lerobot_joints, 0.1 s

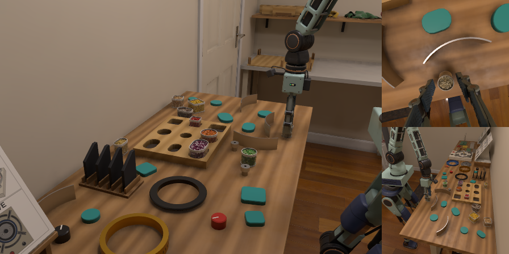R joints 17 21 -13 134 10 26 -32, 329 -163 47, 0 0 -100, -10 -99 0, 54. Torso joints 406. Base. Camera 387 924 496, 23 -88 -41, -97 -26 0
{"j1.pos": 16.7, "j2.pos": 20.7, "j3.pos": -13.1, "j4.pos": 133.7, "j5.pos": 10.2, "j6.pos": 26.4, "j7.pos": -32.3, "grip.pos": 39, "t1.pos": 405.6, "forward.pos": 0.0, "left.pos": 0.0, "turn_left.pos": 0.0}

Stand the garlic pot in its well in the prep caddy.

{"j1.pos": 16.7, "j2.pos": 20.7, "j3.pos": -13.1, "j4.pos": 133.7, "j5.pos": 10.2, "j6.pos": 26.5, "j7.pos": -32.2, "grip.pos": 19, "t1.pos": 405.6, "forward.pos": 0.0, "left.pos": 0.0, "turn_left.pos": 0.0}
